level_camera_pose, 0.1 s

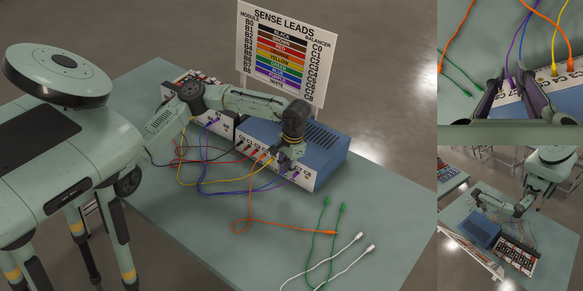R 233 1035 1030, -2 100 -1, -48 0 88, 22. Base. Camera 1138, 0 67 75, 100 0 0
R558759508498600499452500588022 B500500500

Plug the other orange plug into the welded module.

R566760496499600500467500594022
